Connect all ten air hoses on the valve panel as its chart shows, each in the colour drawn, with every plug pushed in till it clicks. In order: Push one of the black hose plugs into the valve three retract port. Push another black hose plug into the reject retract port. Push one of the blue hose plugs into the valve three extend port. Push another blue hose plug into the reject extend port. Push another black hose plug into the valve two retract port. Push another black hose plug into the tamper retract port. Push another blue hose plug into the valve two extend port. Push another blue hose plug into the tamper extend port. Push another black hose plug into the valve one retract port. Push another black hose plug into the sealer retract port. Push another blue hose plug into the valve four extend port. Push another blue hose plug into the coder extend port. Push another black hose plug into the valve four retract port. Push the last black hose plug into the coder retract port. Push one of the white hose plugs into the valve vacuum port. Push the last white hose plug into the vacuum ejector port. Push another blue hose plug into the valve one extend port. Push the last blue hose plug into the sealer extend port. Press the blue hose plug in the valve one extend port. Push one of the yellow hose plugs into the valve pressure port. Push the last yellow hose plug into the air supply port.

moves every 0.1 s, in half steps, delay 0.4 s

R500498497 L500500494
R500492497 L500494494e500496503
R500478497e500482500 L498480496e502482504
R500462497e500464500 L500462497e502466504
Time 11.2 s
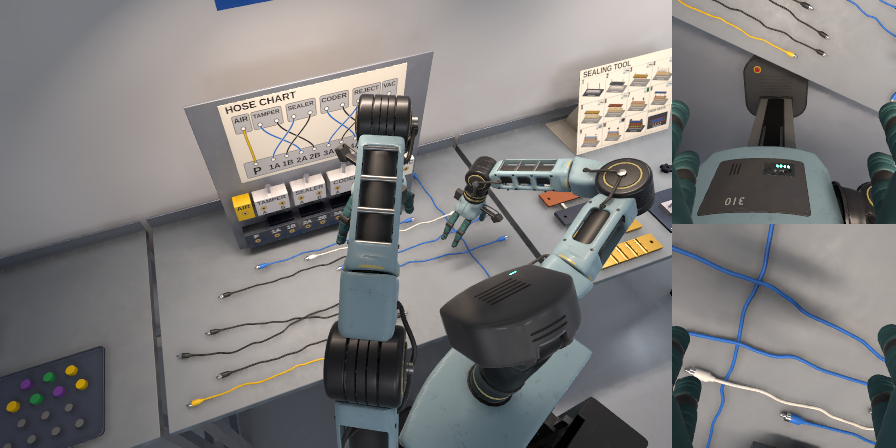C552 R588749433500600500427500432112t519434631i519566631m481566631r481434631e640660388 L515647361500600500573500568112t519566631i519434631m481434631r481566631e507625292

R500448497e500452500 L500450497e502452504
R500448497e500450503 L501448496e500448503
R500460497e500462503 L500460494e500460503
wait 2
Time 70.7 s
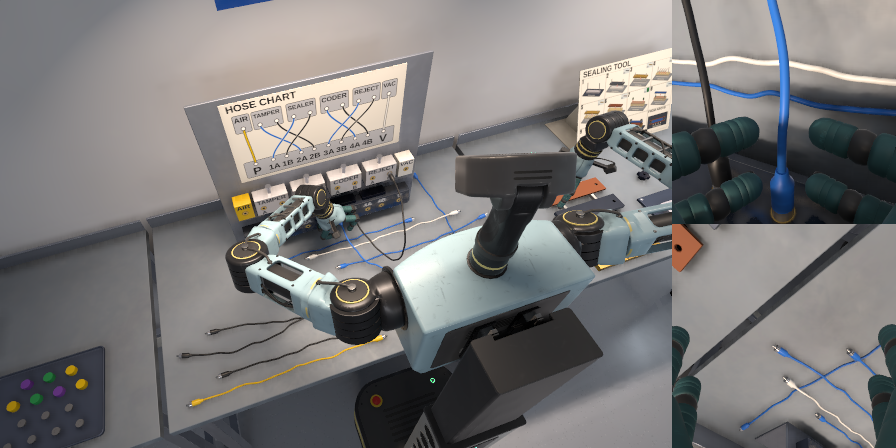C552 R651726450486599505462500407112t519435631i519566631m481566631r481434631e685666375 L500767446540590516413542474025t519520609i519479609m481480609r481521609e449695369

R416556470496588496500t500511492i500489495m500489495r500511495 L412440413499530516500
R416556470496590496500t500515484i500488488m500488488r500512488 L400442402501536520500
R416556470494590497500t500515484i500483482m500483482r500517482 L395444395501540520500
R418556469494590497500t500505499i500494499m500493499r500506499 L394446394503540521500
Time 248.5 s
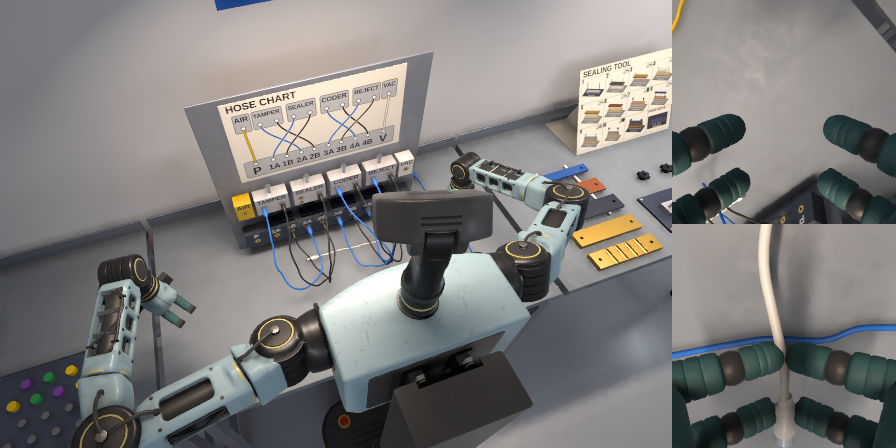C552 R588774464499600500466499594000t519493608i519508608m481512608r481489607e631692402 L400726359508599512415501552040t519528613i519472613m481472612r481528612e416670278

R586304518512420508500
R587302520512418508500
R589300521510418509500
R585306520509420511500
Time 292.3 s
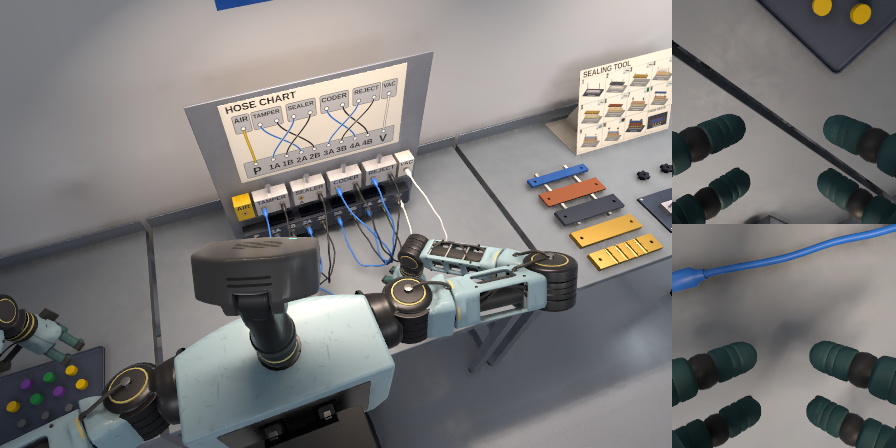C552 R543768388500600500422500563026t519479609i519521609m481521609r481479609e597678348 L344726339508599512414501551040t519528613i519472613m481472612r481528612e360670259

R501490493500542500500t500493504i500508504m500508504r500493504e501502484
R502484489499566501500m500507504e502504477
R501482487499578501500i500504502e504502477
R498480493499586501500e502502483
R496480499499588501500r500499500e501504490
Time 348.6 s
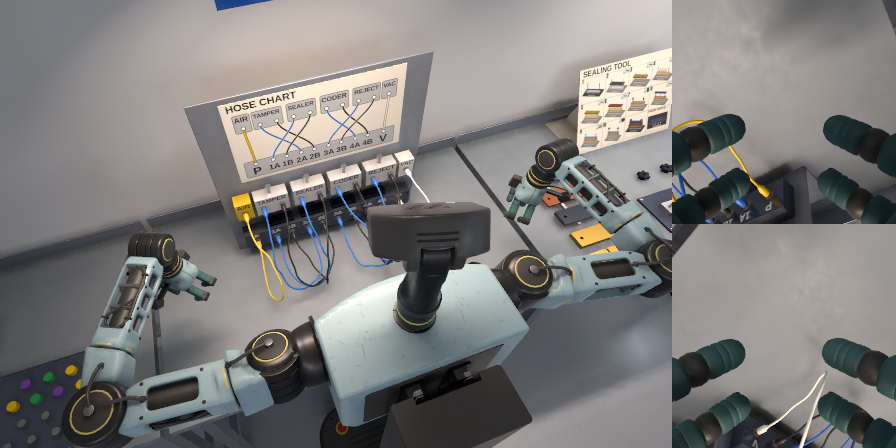C552 R615726427486599505464500407039t519472612i519528613m481528612r481472612e652681354 L408725372503599512405499530040t519528612i519472613m481472612r481528613e407674286

hold
hold
hold
hold
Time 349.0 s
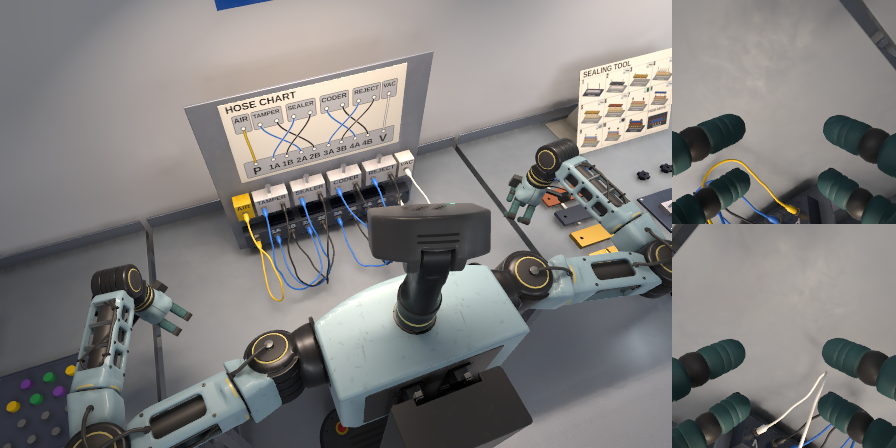C552 R615726427486599505464500407039t519472612i519528613m481528612r481472612e652681355 L398726354508599514413500550040t519528612i519472613m481472612r481528613e414670273

hold
hold
hold
hold
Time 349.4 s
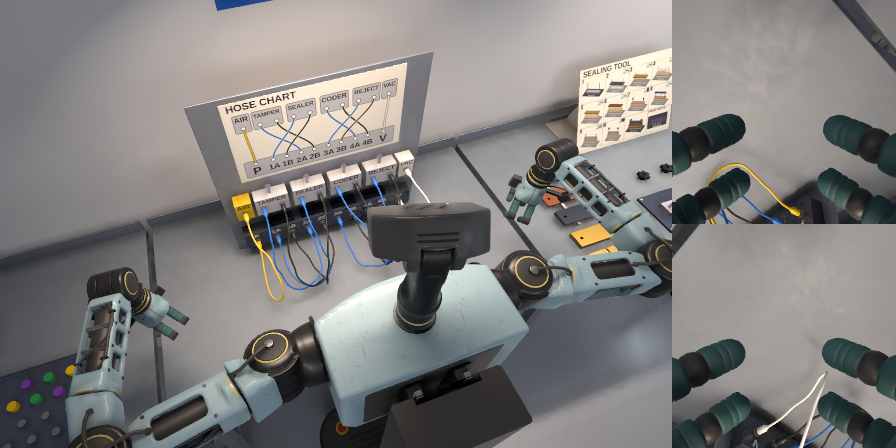C552 R615726427486599505464500407039t519472612i519528613m481528612r481472612e652681355 L397726353508599513414500551040t519528612i519472613m481472612r481528613e414669272

hold
hold
hold
hold
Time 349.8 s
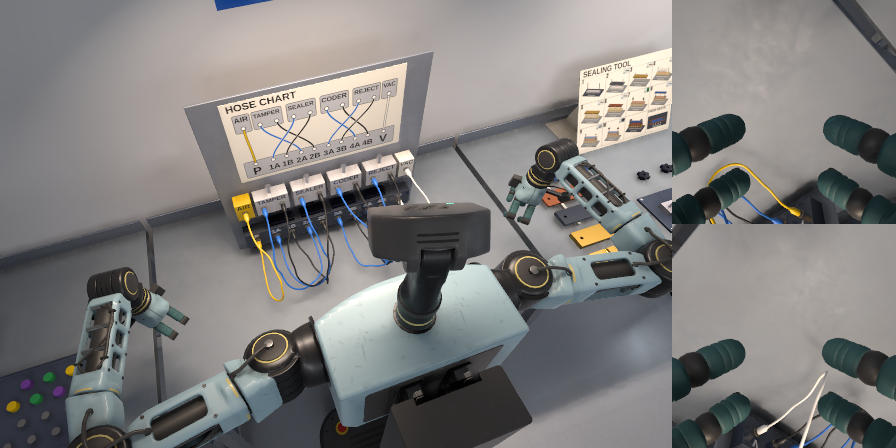C552 R615726427486599505464500407039t519472612i519528613m481528612r481472612e652681355 L397726353508599513414500551040t519528612i519472613m481472612r481528613e414669272

done
